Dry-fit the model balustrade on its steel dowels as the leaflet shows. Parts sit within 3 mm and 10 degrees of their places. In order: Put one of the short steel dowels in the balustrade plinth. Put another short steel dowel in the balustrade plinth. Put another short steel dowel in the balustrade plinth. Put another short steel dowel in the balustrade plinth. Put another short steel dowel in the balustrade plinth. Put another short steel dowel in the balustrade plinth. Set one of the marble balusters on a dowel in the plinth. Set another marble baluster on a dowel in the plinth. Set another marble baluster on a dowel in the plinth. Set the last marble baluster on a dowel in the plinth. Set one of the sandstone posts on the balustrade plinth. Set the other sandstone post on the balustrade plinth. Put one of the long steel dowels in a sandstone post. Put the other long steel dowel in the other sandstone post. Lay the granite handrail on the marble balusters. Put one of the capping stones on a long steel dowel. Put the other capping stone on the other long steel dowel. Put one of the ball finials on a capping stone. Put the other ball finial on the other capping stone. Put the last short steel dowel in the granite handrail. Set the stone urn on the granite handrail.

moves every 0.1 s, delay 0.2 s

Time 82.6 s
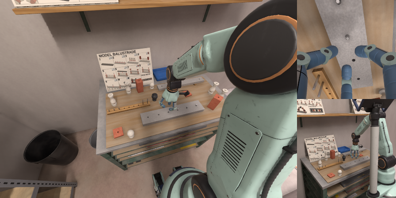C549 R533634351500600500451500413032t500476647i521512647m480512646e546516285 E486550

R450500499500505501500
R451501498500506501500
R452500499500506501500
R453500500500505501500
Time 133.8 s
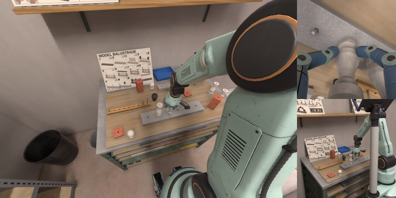C549 R540641350499600506403501475034t500478647i520513646m476514646e548517286 E486550

Rt500496500i504502500m497502500
Rt500488500i509505500m492505500
Rm491505500
Rt500493500i506502500m496502500
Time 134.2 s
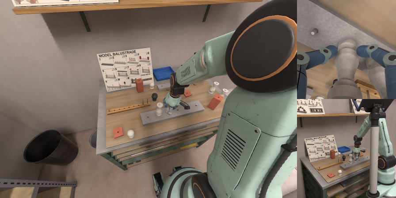C549 R540641350499600506403501475043t500472647i524515646m472516647e548517286 E486550

Rm501499500
hold
Rm502499500
hold
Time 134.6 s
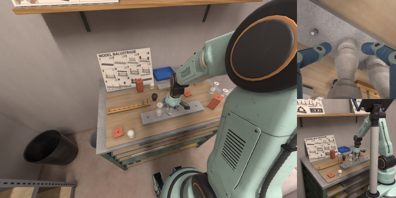C549 R540642350499600506403501475054t500465647i530517646m469518647e548517286 E486550

hold
R500495500
R500490500
R500482500
R500476499
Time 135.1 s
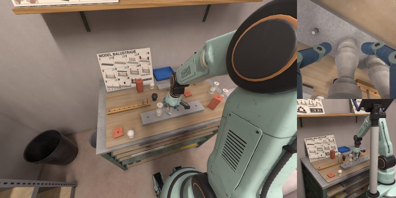C549 R540639350499600506403501475054t500465647i530517646m469518647e548516285 E486550

R500470499
R500466500
R500466501
R501466501
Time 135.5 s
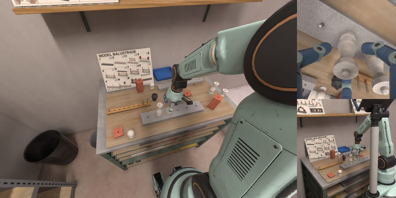C549 R540629350499600506403501475054t500465647i530517646m469518647e549514279 E486550

R505468503
R512470506
R526482514499501500500
R539495521499502499500
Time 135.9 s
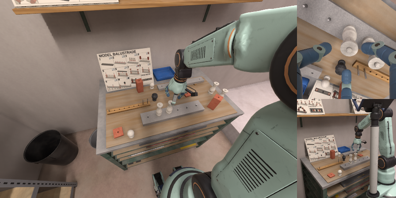C549 R542613351499600506403501475054t500465647i530517646m469518647e551511270 E486550

R544502524
R544502524500502499500
R544503525500502499500
R544504525500502499500
